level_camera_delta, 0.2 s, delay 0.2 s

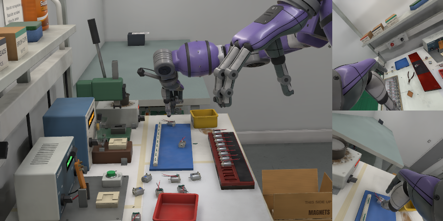R 3 508 1713, 0 100 -1, 32 1 95, 12, tips 15 27 125, 15 66 126, 7 44 74, -10 40 66. L 133 200 766, 0 100 0, 95 0 32, 96, tips 15 12 123, 21 -106 124, 4 -106 125, -13 -107 122. Base. Camera 570, -1 28 96, 100 3 0

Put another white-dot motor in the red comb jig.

R501511501501501500499t500500500i500500500m500499499r500500500 L500500500 B500500500
